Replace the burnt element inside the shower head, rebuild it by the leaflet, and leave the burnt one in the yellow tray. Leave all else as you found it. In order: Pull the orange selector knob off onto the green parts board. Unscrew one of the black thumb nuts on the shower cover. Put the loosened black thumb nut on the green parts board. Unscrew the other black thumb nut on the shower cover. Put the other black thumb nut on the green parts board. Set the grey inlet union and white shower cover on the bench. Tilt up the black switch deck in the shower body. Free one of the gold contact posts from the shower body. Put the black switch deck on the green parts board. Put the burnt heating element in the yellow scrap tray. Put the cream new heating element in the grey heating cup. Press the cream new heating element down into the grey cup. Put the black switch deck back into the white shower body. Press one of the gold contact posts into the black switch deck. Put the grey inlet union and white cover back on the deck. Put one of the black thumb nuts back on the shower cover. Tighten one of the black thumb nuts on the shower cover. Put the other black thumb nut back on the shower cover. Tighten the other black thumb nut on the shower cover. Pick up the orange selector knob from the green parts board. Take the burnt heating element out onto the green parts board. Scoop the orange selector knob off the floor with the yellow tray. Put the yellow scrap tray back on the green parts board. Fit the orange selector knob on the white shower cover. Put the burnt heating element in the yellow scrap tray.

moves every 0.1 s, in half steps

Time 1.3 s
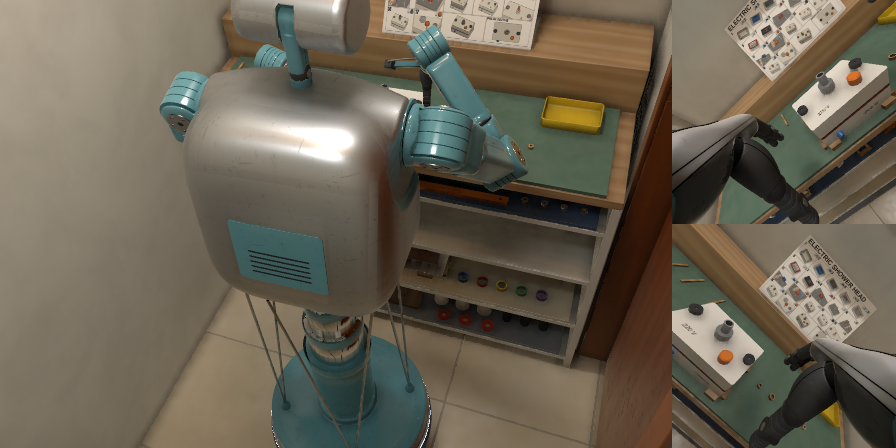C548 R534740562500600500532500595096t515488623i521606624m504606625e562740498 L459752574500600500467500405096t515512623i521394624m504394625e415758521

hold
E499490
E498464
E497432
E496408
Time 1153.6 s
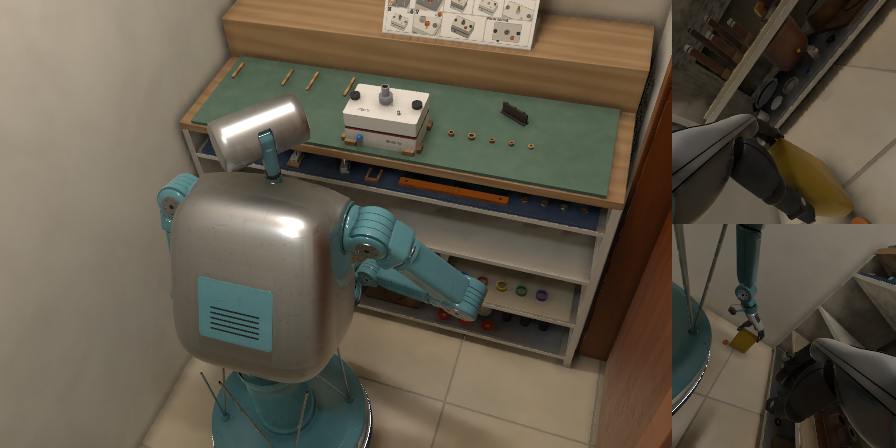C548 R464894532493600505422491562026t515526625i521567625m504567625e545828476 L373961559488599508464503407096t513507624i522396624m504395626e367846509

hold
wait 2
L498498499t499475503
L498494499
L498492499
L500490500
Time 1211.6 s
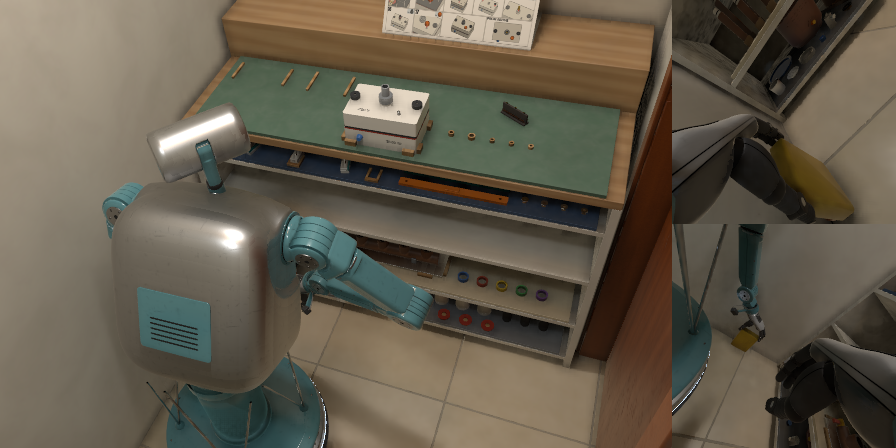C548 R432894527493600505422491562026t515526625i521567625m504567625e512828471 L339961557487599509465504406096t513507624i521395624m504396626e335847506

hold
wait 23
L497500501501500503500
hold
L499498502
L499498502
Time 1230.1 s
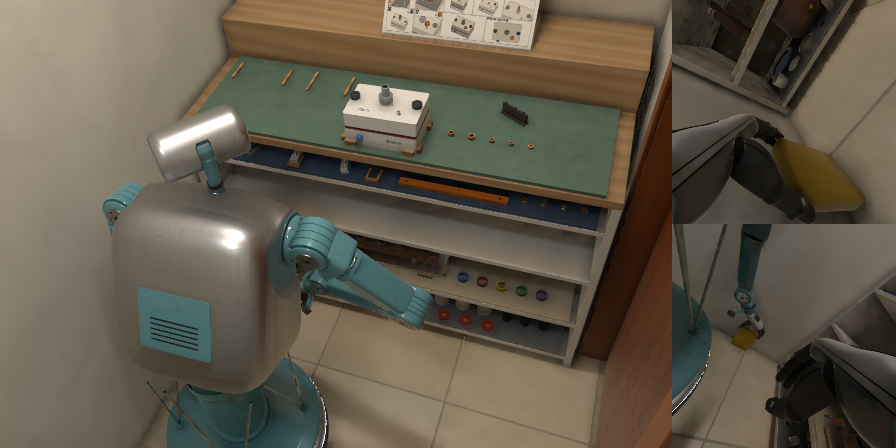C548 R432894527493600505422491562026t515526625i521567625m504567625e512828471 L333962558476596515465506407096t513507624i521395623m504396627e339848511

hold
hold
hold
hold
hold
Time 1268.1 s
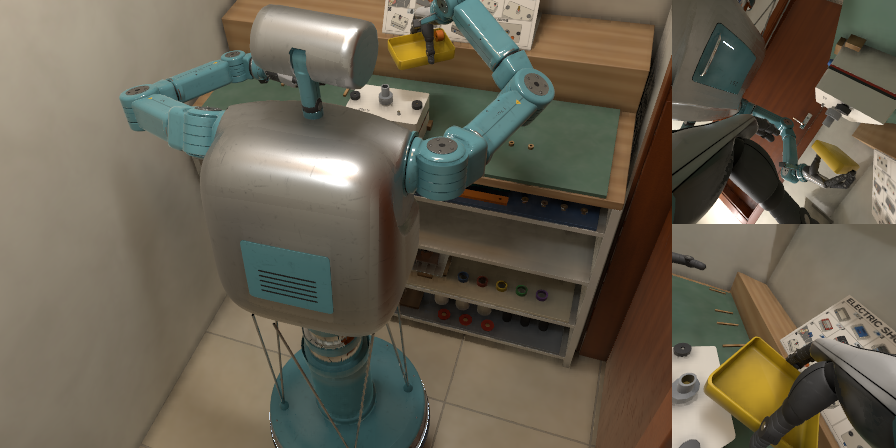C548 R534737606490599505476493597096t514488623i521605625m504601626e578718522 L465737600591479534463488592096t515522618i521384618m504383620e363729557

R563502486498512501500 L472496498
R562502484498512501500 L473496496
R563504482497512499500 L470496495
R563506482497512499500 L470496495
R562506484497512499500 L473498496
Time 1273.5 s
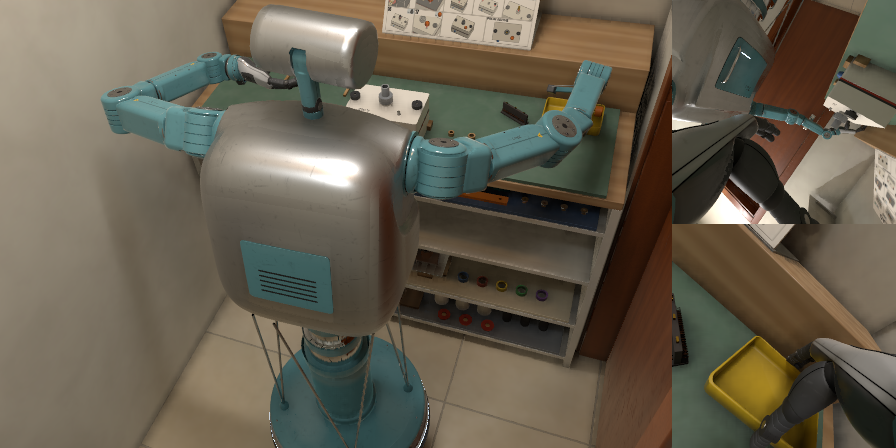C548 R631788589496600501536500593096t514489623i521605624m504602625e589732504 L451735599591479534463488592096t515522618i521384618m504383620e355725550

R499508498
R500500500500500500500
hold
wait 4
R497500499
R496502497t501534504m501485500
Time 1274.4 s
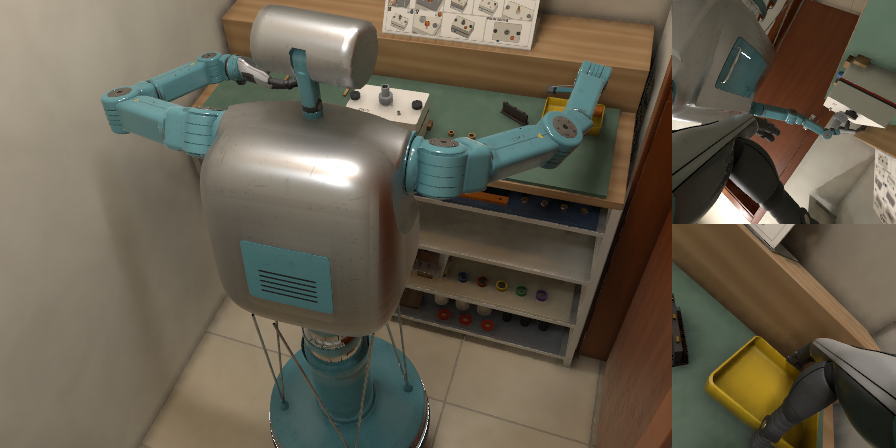C548 R631788589496600501536500593096t514489623i521606624m504602625e589732504 L451735599591479534463488592096t515522618i521384618m504383620e355725550

R498502496
R500504496
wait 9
Rt500516503i499492502m500492500
Rt499500500i500501500m500499500
Rt500499500m500501500
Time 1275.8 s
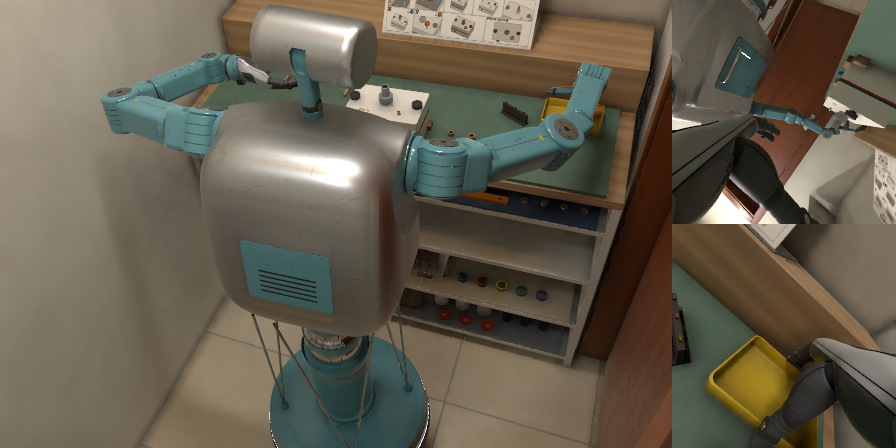C548 R630788589497600502536499593096t515488623i521607624m504603625e590733502 L451735599591479534463488592096t515522618i521384618m504383620e355725550

Rt500499500i500501499m500502500
Rt501500500i500502499m500502500
Rt500499500i500503498m500503500
Rt500495497i500506496m500506498
Rt500495497i500507495
Rt500498498i500507494
Ri500504495
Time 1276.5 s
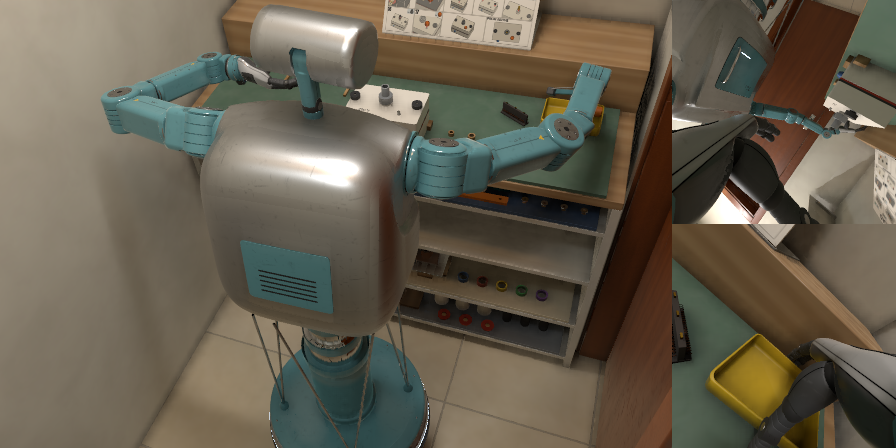C548 R630789588497600501536500593096t515483620i522614619m504610623e590733503 L451735599591479534463488592096t515522618i521384618m504383620e355725550

Rt501501501i500499500
Ri500495504
hold
hold
R500494500
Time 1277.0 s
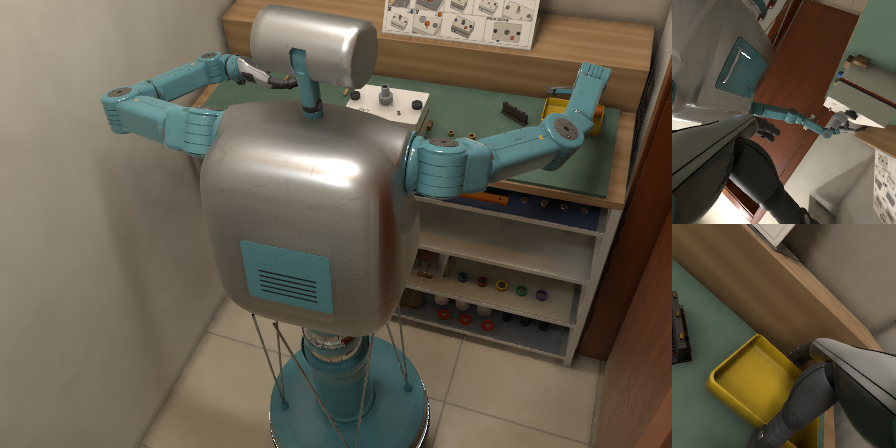C548 R630789588496600501536500593096t516483621i522610622m504611623e590733503 L451735599591479534463488592096t515522618i521384618m504383620e355725550

R500486500
R502474499
R504466498504500498500
R509460495507500496500
R514462488511502495500
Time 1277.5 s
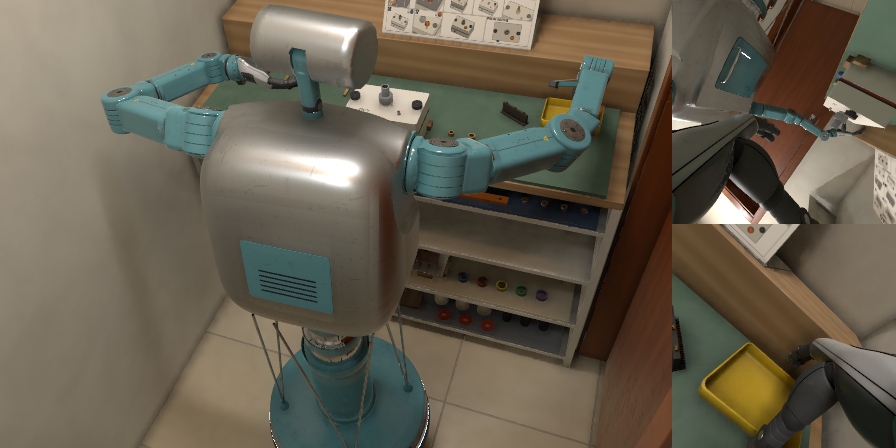C548 R632781588498600505536496593096t516483621i522610622m504611623e592731500 L451735599591479534463488592096t515522618i521384618m504383620e355725550

R520466486513502491500
R523474488515502490500
R528482493516500492500
R534488496517500494500
R538492494518500491500
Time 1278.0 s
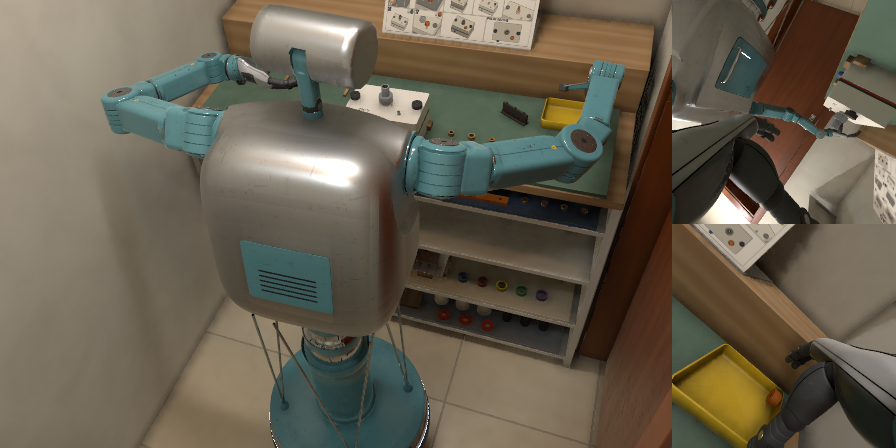C548 R639775586506598518536481591096t516483621i522610622m504611623e596731491 L451735599591479534463488592096t515522618i521384618m504383620e355725550

R536492495518500491500
R533494494516500492500
R529494494512502494500
R521496496509502495500
hold
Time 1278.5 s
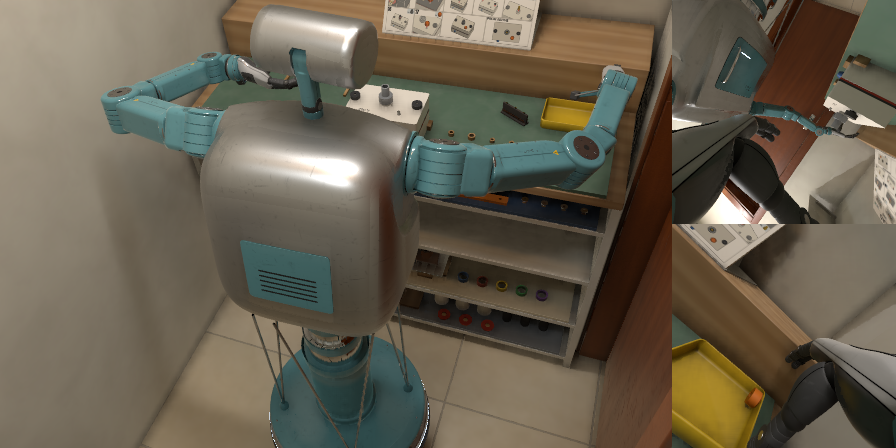C548 R646774585512595529535468588096t516483621i522610622m504611623e596733488 L451735599591479534463488592096t515522618i521384618m504383620e355725550

hold
hold
Rt505503501i500502499
Rt534525503i501511494m500507499
Rt557557491i503523486m500519495
Rt555585470i504526482m500532488
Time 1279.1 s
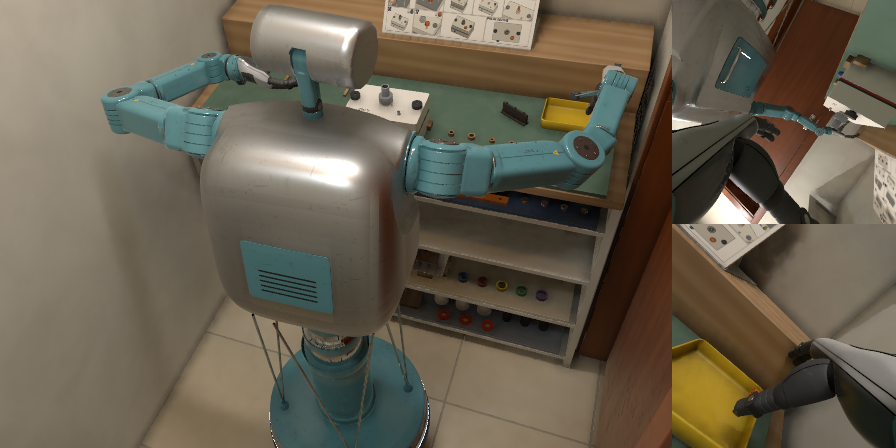C548 R646774585512595529536469588090t560516621i523621616m504620622e596733488 L451735599591479534463488592096t515522618i521384618m504383620e355725550

Rt518595454i504523481m500534482
Rt488571460m499528483
R502492513i502515486m498528480
Rt488511496i500503497m498522484
Rt495495505i496487510m497498500
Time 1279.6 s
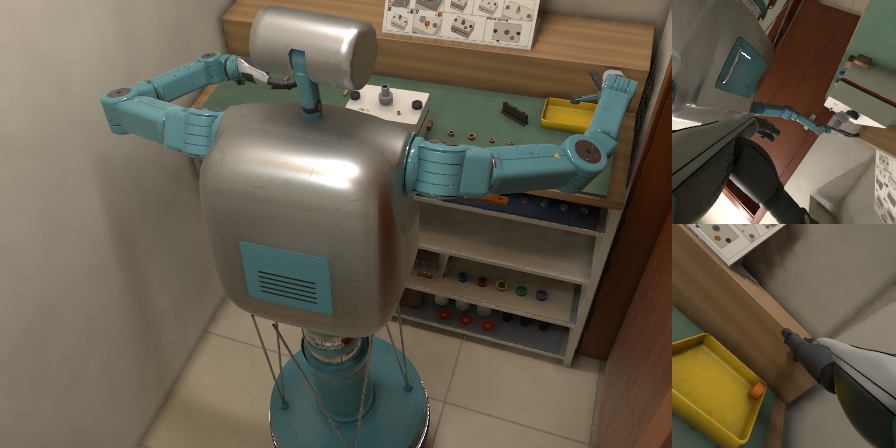C548 R646775583512595529535469588015t561600577i525632608m506628623e597733486 L451735598592479534463488592096t515522618i521384618m504383620e355725550

Rt492480512i491454521m498450500
Rt481466511i492427518m499421470
Rt469456501i497427506m502427451
Rt472463493i500455498m501463452
Rt479474492i500486497
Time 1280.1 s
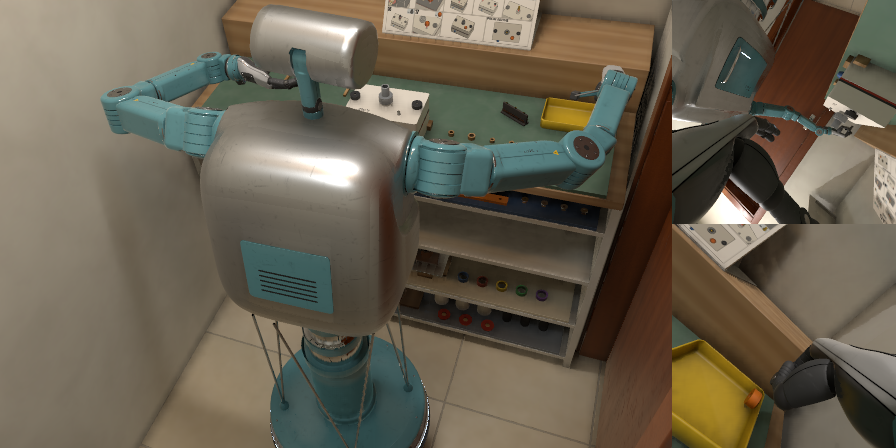C548 R646774586512595530535468588000t531553585i518547624m506544578e596733488 L451735599591479535463488592096t515522618i521384618m504383620e355725550

Rt490488495i500498499m501499492
Rt492494497
R501502502t497499497
R500504504
R500508509t499501498
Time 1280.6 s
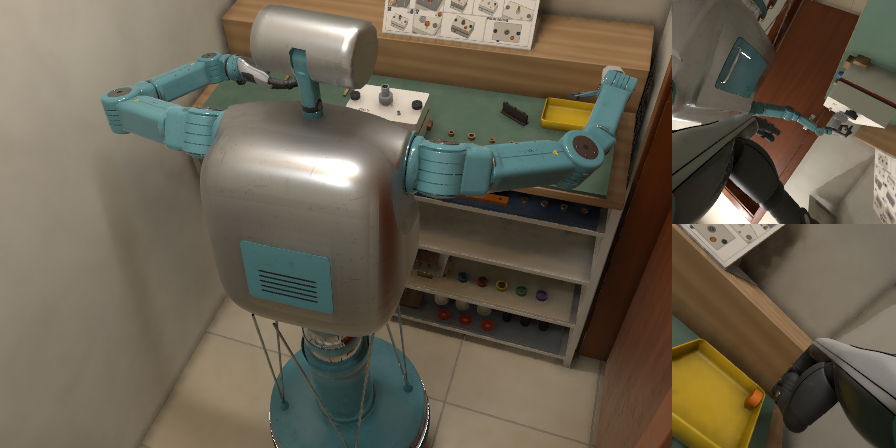C548 R646774586512595530535468588000t522543582i518546624m506544574e596733489 L451735599591479534463488592096t515522618i521384618m504383620e355725550

R501512511i500502501
R500516513
R498518514500498500500
R497516513i499501500
R498512510
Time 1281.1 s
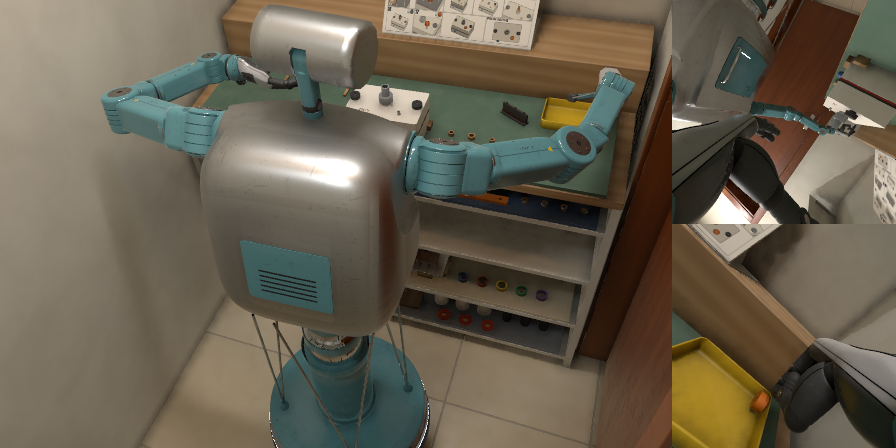C548 R646778589511595530535468588000t521544581i517547624m506544574e594734494 L451735599591479534463488592096t515522618i521384618m504383620e355725550

R501508506
R500502504
hold
hold
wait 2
R501504502
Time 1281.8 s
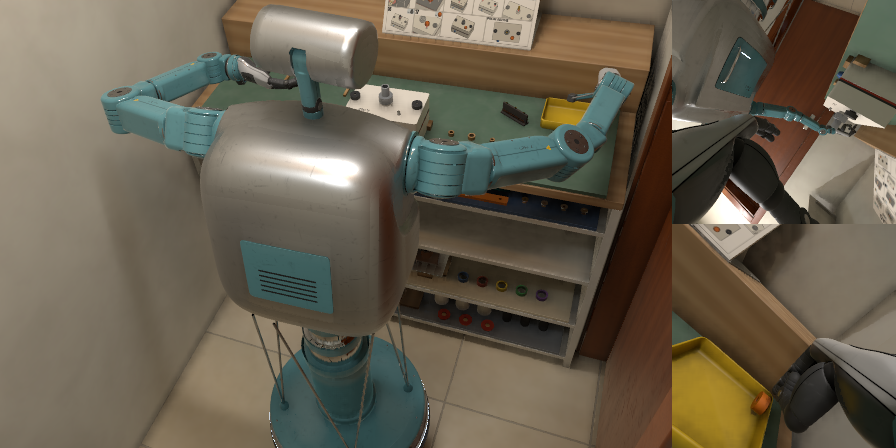C548 R646779590512595530535468588000t521544580i518546624m506544574e593734495 L451735599591479534463488592096t515522618i521384618m504383620e355725550

R499508503502500499500
R498510505502502499500
R498512505
R500512504
R500510504
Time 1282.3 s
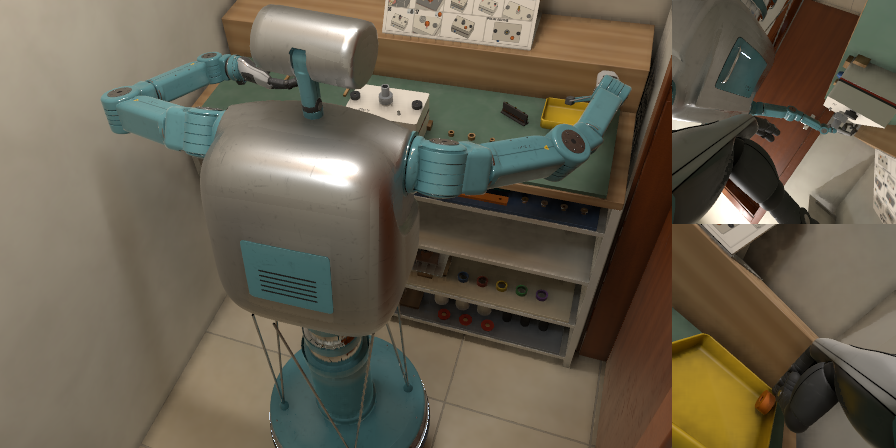C548 R646782591512595530535467588000t521544580i518546624m506544574e592735497 L451735599591479534463488592096t515522618i521384618m504383620e355725550

hold
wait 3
R500502500
hold
R500504500
hold
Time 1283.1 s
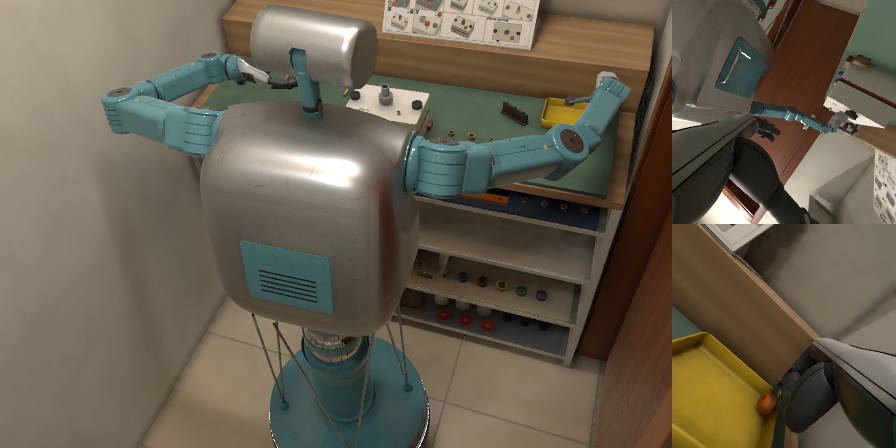C548 R646782591512595530535467588000t521544580i518546624m506544574e591735498 L451735599591479534463488592096t515522618i521384618m504383620e355725550

R500502500
R500502500
R500504500
hold
R500502500
R500502500
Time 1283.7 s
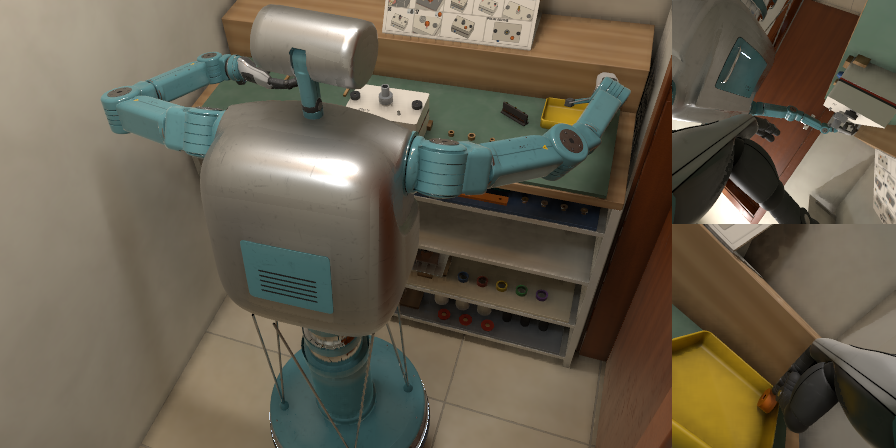C548 R646783591512595530535467588000t521544580i518546624m506544574e591736498 L451735599591479534463488592096t515522618i521384618m504383620e355725550

hold
R500502500
R500502500
hold
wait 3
R500502500
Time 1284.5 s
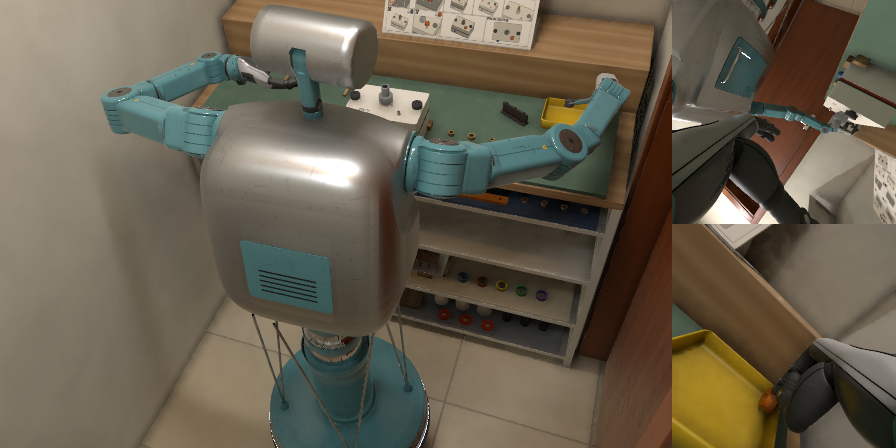C548 R646783591512595530535467588000t521544580i518546624m506544574e591736498 L451735599591479534463488592096t515522618i521384618m504383620e355725550

hold
R500504500
hold
hold
R500502500
R500504500
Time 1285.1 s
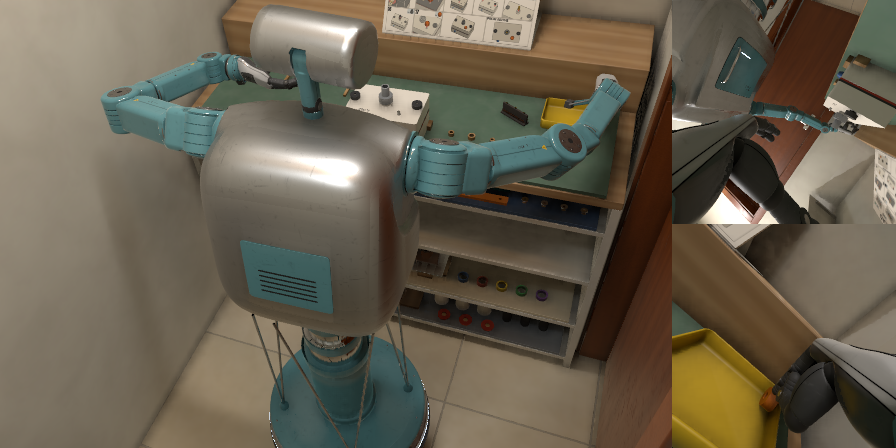C548 R646784591512594530535467588000t521544580i518546624m506544574e590736499 L451735599591479534463488592096t515522618i521384618m504383620e355725550

hold
Ri500503501
hold
hold
Ri499504501
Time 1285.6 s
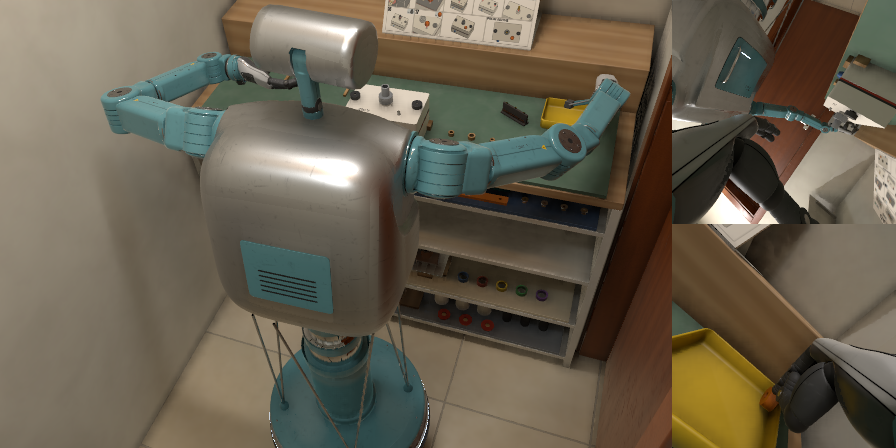C548 R646784591512594530535467588000t521544580i518546624m506544574e590736499 L451735599591479534463488592096t515522618i521384618m504383620e355725550

hold
R497502499i499504501
R496502500i499505501
R494502501
R495502503i499505502
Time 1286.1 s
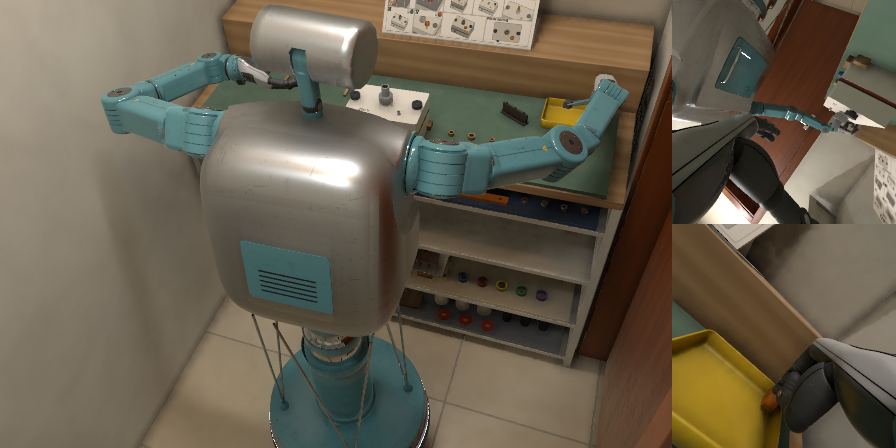C548 R645784591512595530535467588000t521544580i517547624m506544574e591736498 L451735599591479534463488592096t515522618i521384618m504383620e355725550

R495504503i499506502
R495504503i499505501
R495504503
R493504504
R493504504
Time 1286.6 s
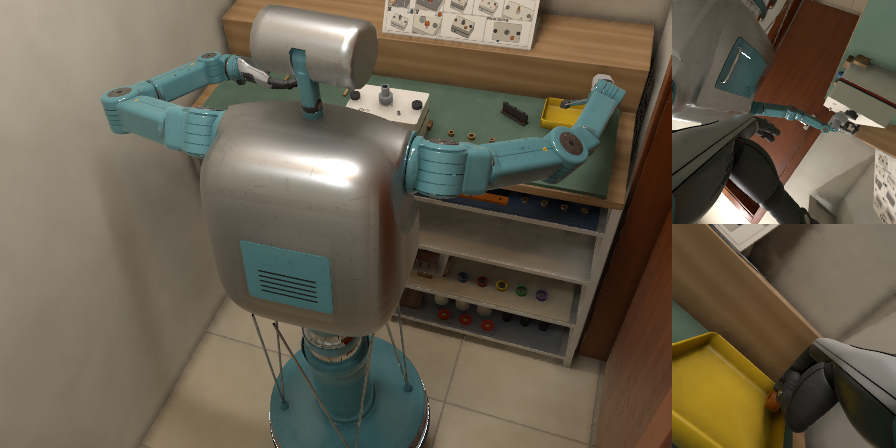C548 R644784592512594530535467588000t521544580i517552625m506544574e591737497 L451735599591479534463488592096t515522618i521384618m504383620e355725550

R495504503i499500500
R495504503i500499500
R492506502
R492506502i500499500
R494506501i500498500
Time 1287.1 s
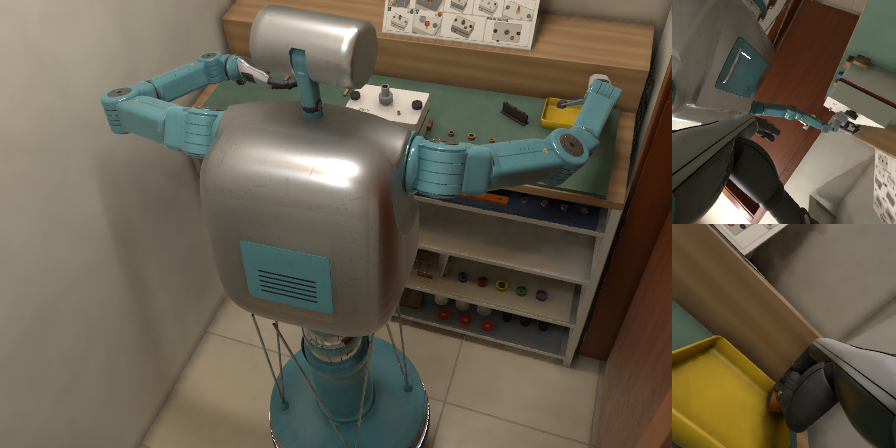C548 R642784593512594531535467588000t521544580i517551626m506544574e591737496 L451735599591479534463488592096t515522618i521384618m504383620e355725550

R496506500
R496506502
R496506502i500497499
R496504502i500497499
R496498500
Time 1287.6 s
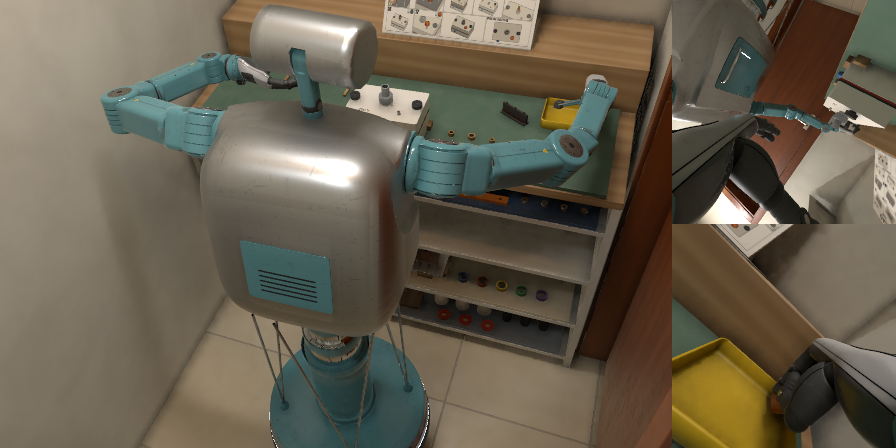C548 R640785593512594530535467588000t521544580i517547624m506544574e591738496 L451735599591479534463488592096t515522618i521384618m504383620e355725550

R496490500
R494482501i500501500
R495478503
R495480503
R498484501
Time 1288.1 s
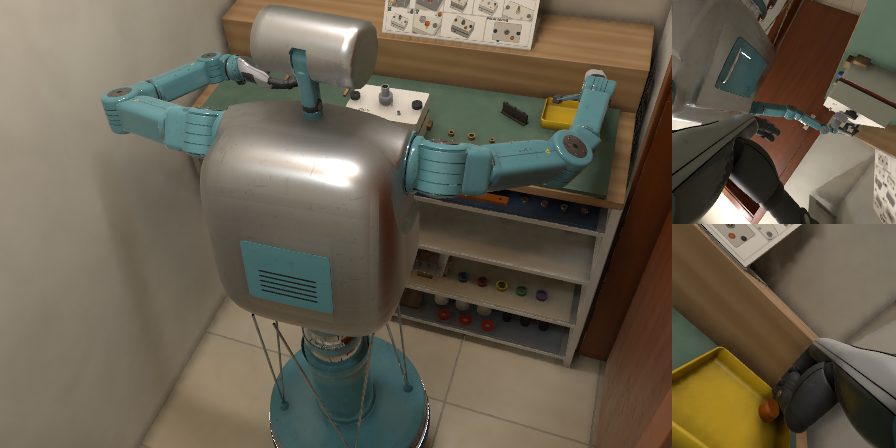C548 R639781594512595530535467588000t521544580i518546624m506544574e592737494 L451735599591479534463488592096t515522618i521384618m504383620e355725550

Ri500502501
hold
hold
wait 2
R502502499
R506506499
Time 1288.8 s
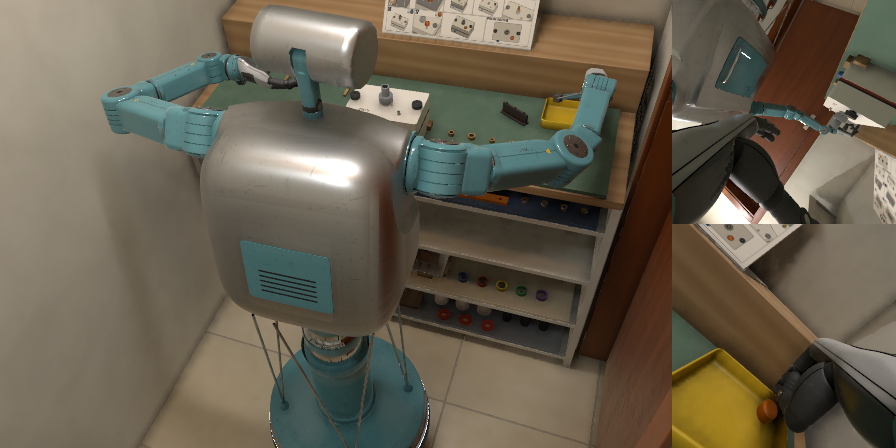C548 R639780593512595530535467588000t521544580i518548624m506544574e593736494 L451735599591479534463488592096t515522618i521384618m504383620e355725550

R511506499
R513506498
R513508498
R513510498
R511512499
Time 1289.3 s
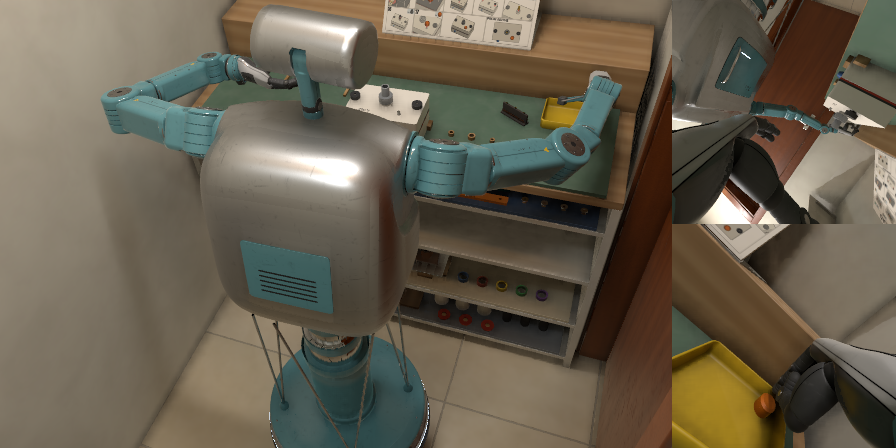C548 R642782593512595530535467588000t521544580i518548624m506544574e591737496 L451735599591479534463488592096t515522618i521384618m504383620e355725550

R508512498
R504512500
R502510499
R500506500
hold
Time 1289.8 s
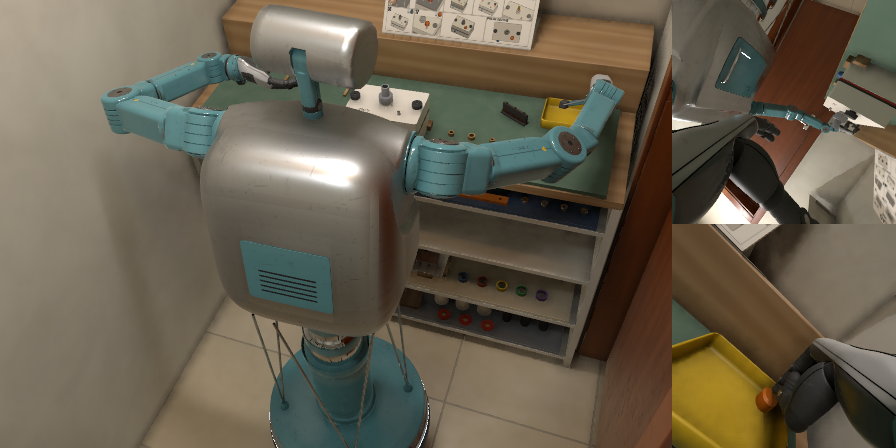C548 R643785593512595530535467588000t521544580i518548624m506544574e590737498 L451735599591479534463488592096t515522618i521384618m504383620e355725550

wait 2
R500502500
hold
R500502500
R500502500
R500504500
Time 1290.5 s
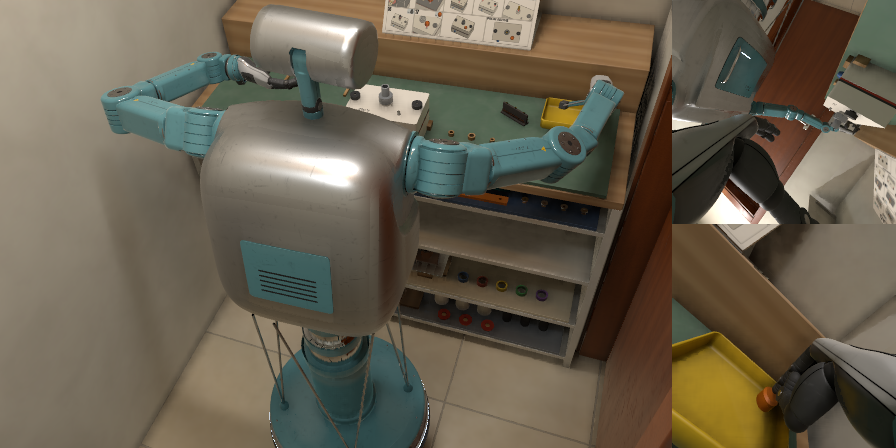C548 R643785593512595530535467588000t521544580i518548624m506544574e590737498 L451735599591479534463488592096t515522618i521384618m504383620e355725550

hold
R502502499
R502504499i499500500
hold
hold
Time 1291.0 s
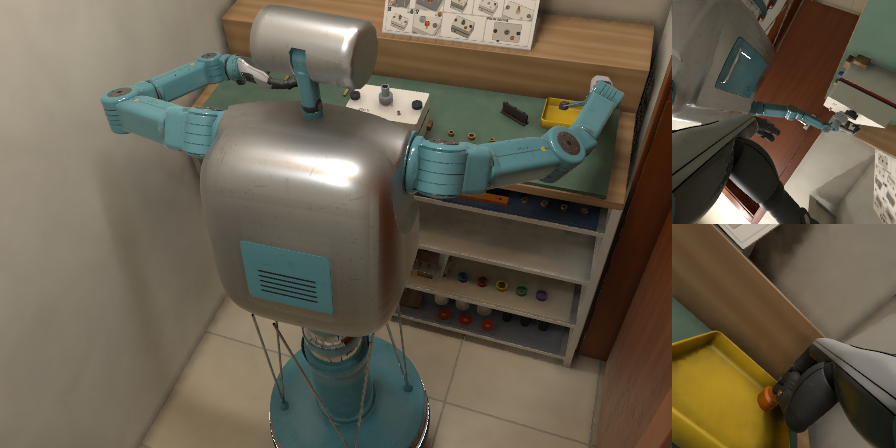C548 R644786593512594531535467588000t521544580i517548624m506544574e590738498 L451735599591479534463488592096t515522618i521384618m504383620e355725550

Ri500501500
hold
hold
Ri499502501
R497502499
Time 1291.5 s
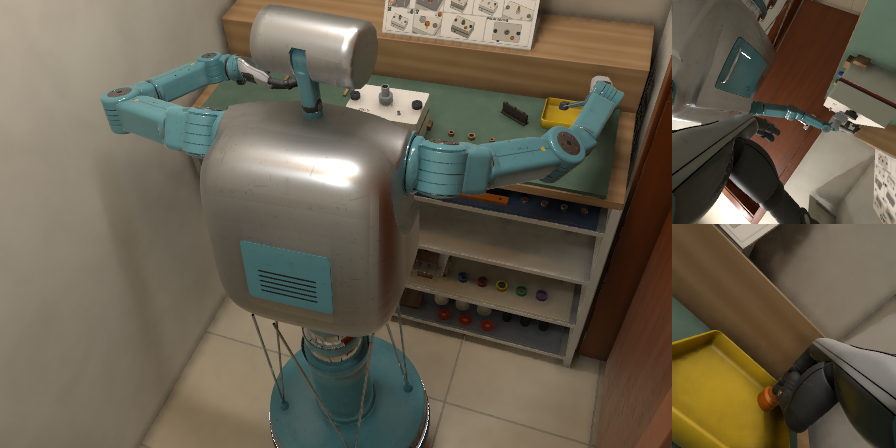C548 R644786593512594530535467588000t521544580i517547624m506544574e590738498 L451735599591479534463488592096t515522618i521384618m504383620e355725550

R495502498i499503501
R495504498
R492504497
R489502496i500499500
R487502496
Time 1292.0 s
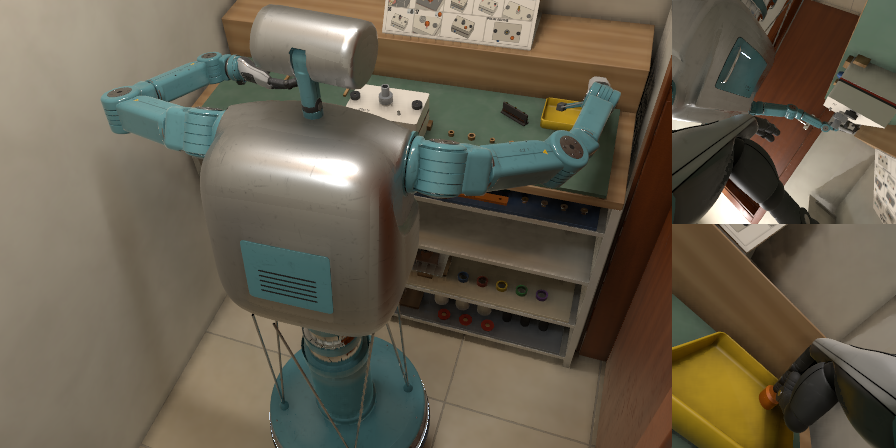C548 R642786592512594530535467588000t521544580i517550625m506544574e591738496 L451735599591479534463488592096t515522618i521384618m504383620e355725550

R487502496i500498499
R486502494i500498499
R486502494
R487504493i500496499
R487504496
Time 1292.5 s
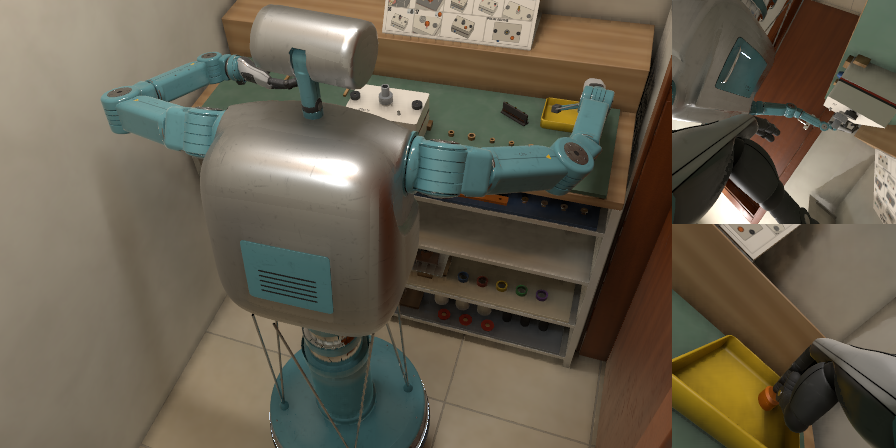C548 R638786590512594531535467587000t521544580i517549625m506544574e593739491 L451735599591479534463488592096t515522618i521384618m504383620e355725550

R486502494i501495499
R486502494i500497499
R487502493
R487502496
R487502496i500499500
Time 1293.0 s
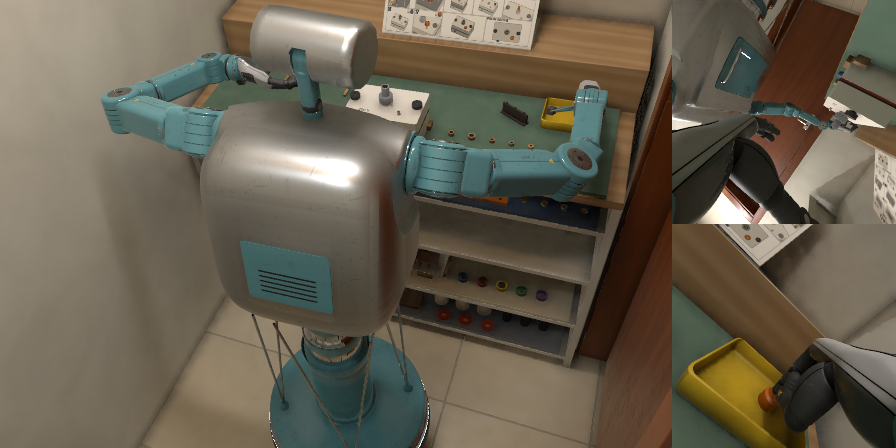C548 R635786589512594530535467588000t521544580i517547624m506544574e594740487 L451735599591479534463488592096t515522618i521384618m504383620e355725550

R488502495
R488502495
R491502496
R493502499
R495502498i500501500
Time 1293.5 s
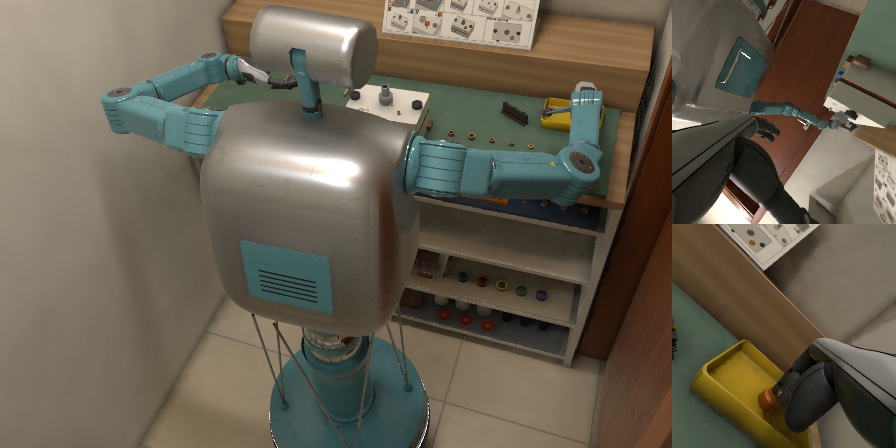C548 R633786588512594530535467588000t521544580i517546624m506544574e594740485 L451735599591479534463488592096t515522618i521384618m504383620e355725550

hold
hold
hold
R500494500i499502501
R500486500498500501500
R501478502496500502500i499503501
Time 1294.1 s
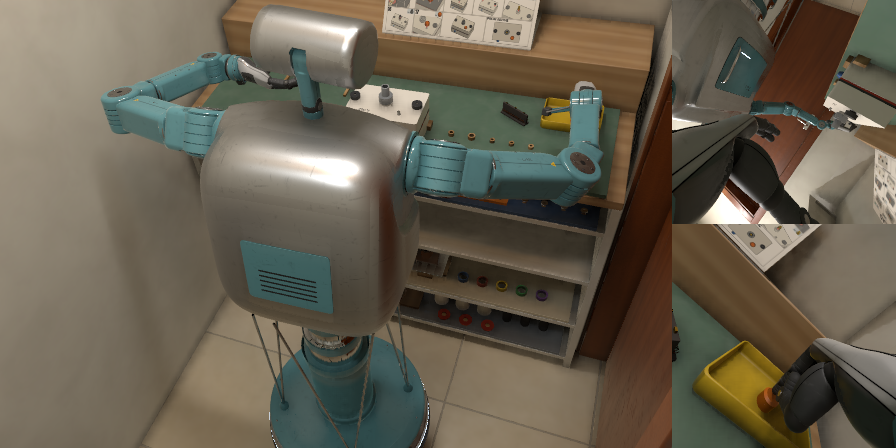C548 R632785588512595530536468588000t521544580i517547624m506544574e595740484 L451735599591479534463488592096t515522618i521384618m504383620e355725550

R501476502491502505500i500502501
R498480501485502505500i500501500
R498484501481502507500
R498486501479502508500
R499486503479502511500i500499500
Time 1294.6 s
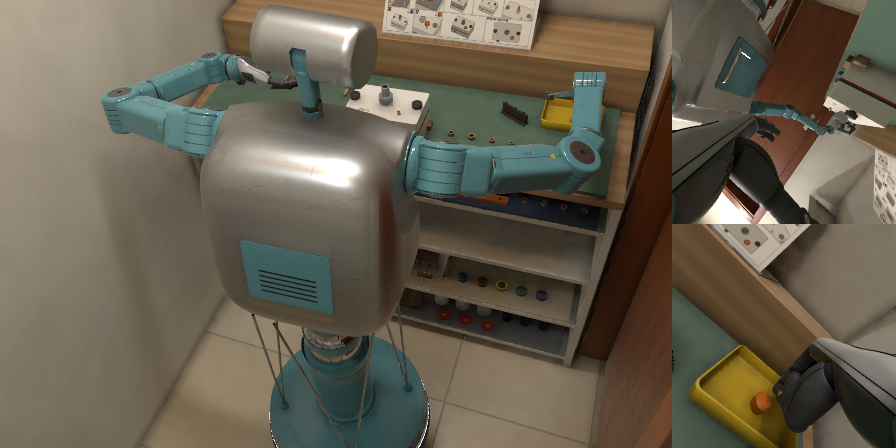C548 R632780587507598517538481591000t521544580i517548624m506544574e595736489 L451735599591479534463488592096t515522618i521384618m504383620e355725550

R499486503479502511500i500500501
R498486501479502508500
R497490499483502506500
R498492501487502505500
hold
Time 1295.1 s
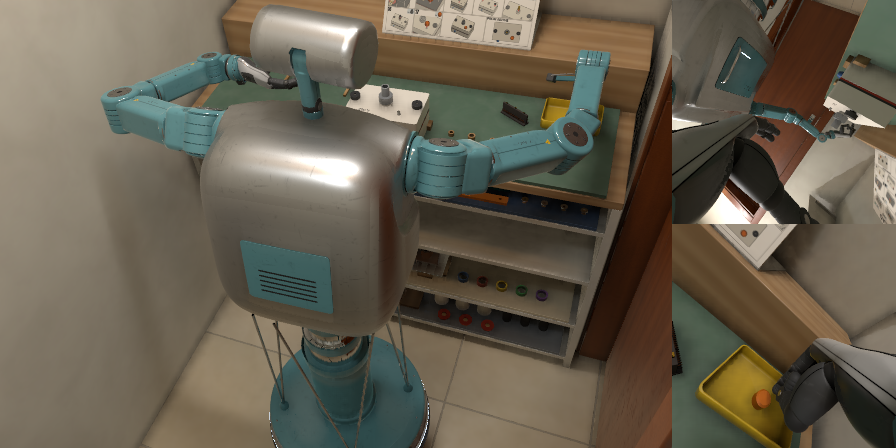C548 R631778587500600501541499591000t521544580i518547624m506544574e592731498 L451735599591479534463488592096t515522618i521384618m504383620e355725550

hold
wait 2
Rt500500502i499504501m500500501
Rt499499515i499518504m499501511
Rt497483537i498535505m498513534
Rt495455542i501550501m498543548
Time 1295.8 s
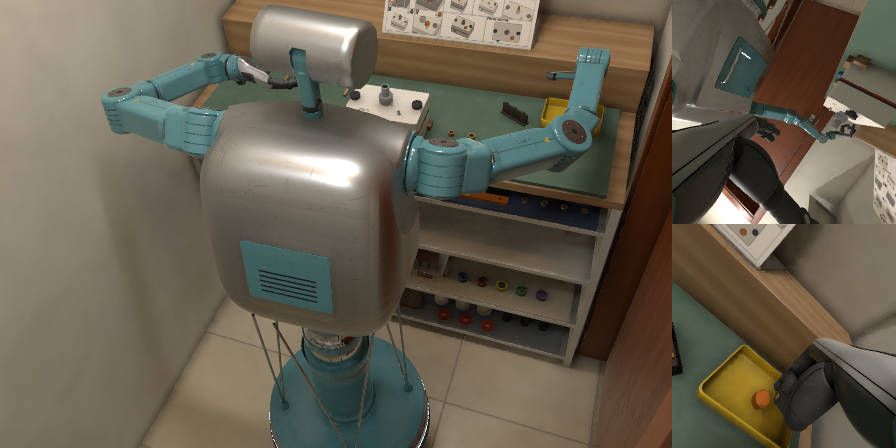C548 R631777587500600500541500591000t520543596i516560628m506544587e592731499 L451735599591479534463488592096t515522618i521384618m504383620e355725550

Rt495448529i504545497m498558539
Rt497458509i502529495m500544519
Rt499479498i504513497m500525502
Rm500512499
Ri502502499m500508499
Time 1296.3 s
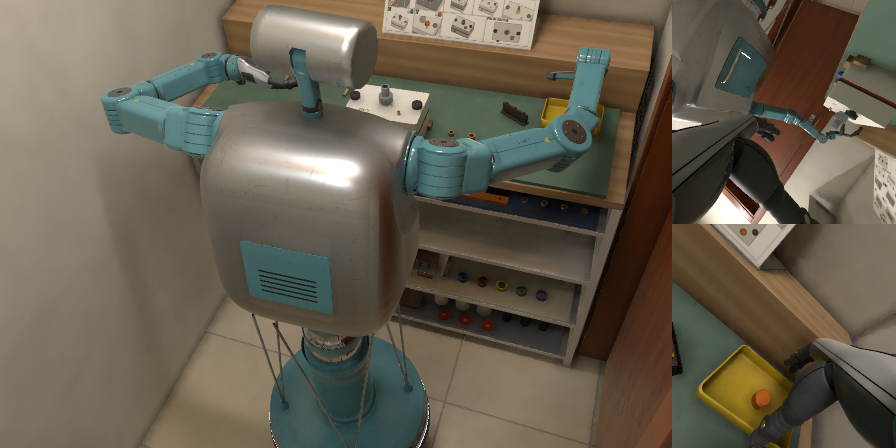C548 R631777587500600500541500591096t515489624i521605625m504602626e592731499 L451735599591479534463488592096t515522618i521384618m504383620e355725550

hold
Rt500506501i500493501m500492500
R498502501498500501500t500512501i500487501m500488500
R498506501t500515501i500485501m500488500
R499510503t500513500i500487500m500488500
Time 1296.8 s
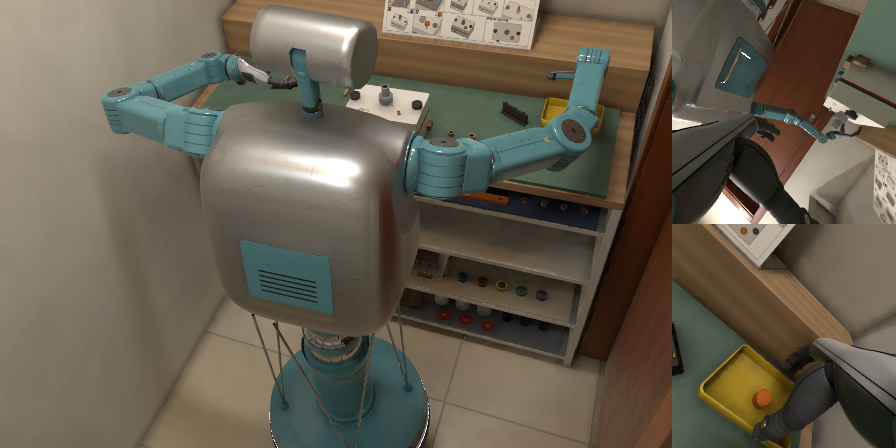C548 R631778587500600499541501591080t516499625i521593625m504595625e592731500 L451735599591479534463488592096t515522618i521384618m504383620e355725550

R501512502t500512500i500488500m500488500
R498512501t499512500i500488500m500488500
Rt500511500i500495500m500488500
Rt500504500i500495500m500495500
Rt500503500i500497500m500495500
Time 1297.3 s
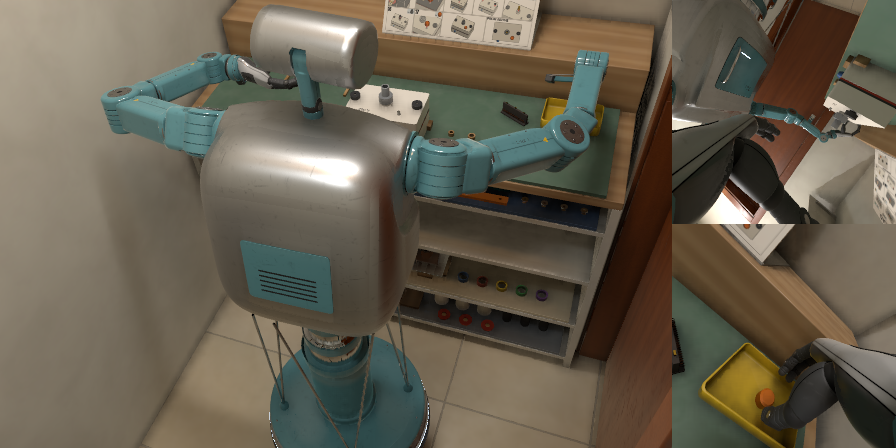C548 R631780587500600499541501591049t515515624i521580625m504579625e591731500 L451735599591479534463488592096t515522618i521384618m504383620e355725550

Rt500499500i500499500m500499500
Rt500506499i500496499m500497499
Rt500501500i500499500m500499500
Rt500506500i500496500m500498500
Rt501513498i500491499m500495499
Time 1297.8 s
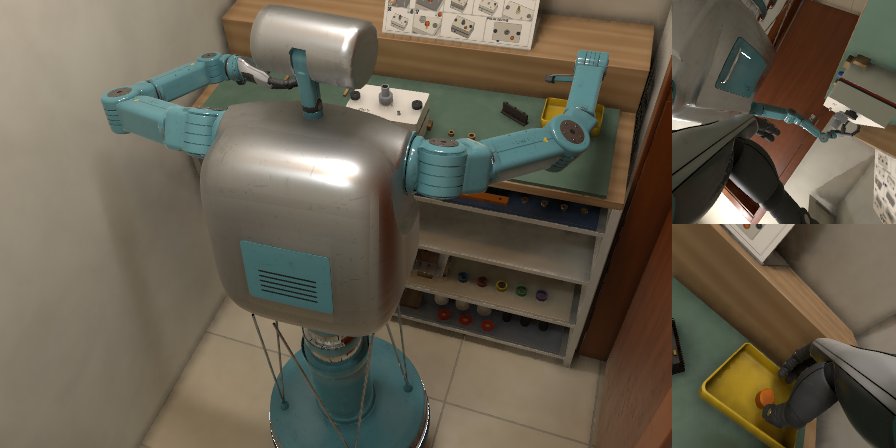C548 R631780587500600499541501591043t515518624i521576625m504576625e591731500 L451735599591479534463488592096t515522618i521384618m504383620e355725550

Rt500499500i500501500m499500500
Rt500496500i500503500m500501500
hold
R500502500t500496500i500503500m500502500
R500508500t500497500i500503500m500503500
